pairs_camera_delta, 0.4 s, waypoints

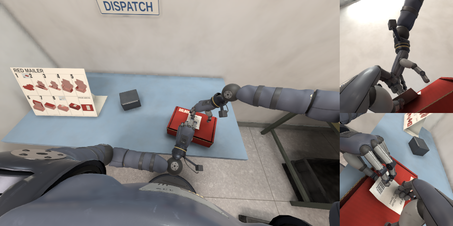R 172 34 634, 12 65 75, -93 -20 31, 66, tips 15 7 124, 21 89 125, 3 87 125, -12 88 122, -28 90 109. L 118 62 595, 35 -41 84, -17 86 49, 18, tips 15 -29 124, 24 -61 125, 6 -61 125, -10 -40 64, -21 -39 57. Base. Camera 1439, 0 -57 -82

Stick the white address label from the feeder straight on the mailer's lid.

R: position x=+1 y=+3 z=+3 rotation rx=-0.4 ry=+0.4 rz=-0.3 grip=-1 thumb thumb_x=+0 thumb_y=+0 thumb_z=+0 index index_x=+0 index_y=-2 index_z=+0 middle middle_x=+1 middle_y=+1 middle_z=+1 ring ring_x=+0 ring_y=+0 ring_z=+0 little little_x=+0 little_y=+0 little_z=+0 | L: position x=-4 y=+9 z=-6 rotation rx=+0.0 ry=+0.0 rz=+0.0 grip=-1 thumb thumb_x=+1 thumb_y=-1 thumb_z=+0 index index_x=+0 index_y=+0 index_z=+0 middle middle_x=+0 middle_y=+0 middle_z=+0 ring ring_x=+0 ring_y=+0 ring_z=+3 little little_x=+0 little_y=+0 little_z=+1 | base forward=+0 left=+0 turn_left=+0.0
